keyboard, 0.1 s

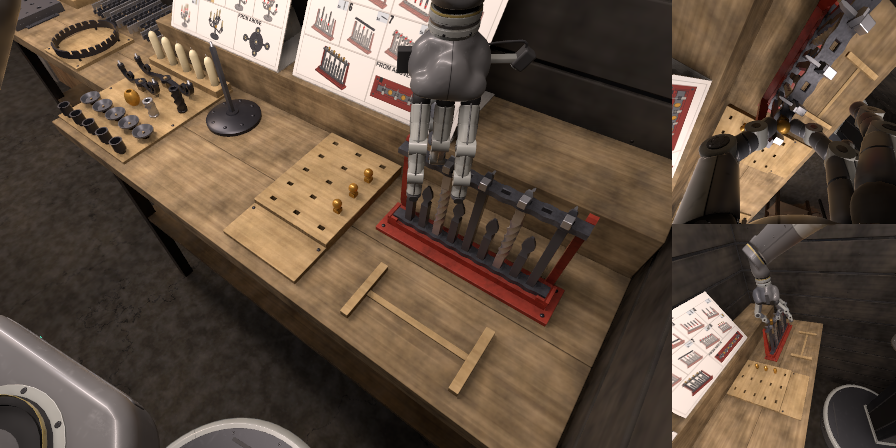R 127 432 483, 1 100 -4, -15 -4 -99, 14, tips 0 -21 175, 30 94 176, 0 16 178, -30 95 176. Base. Camera 668, -5 79 62, 100 6 0

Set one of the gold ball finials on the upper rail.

> r1 z3 thumb 0 -1 0 middle 0 1 0
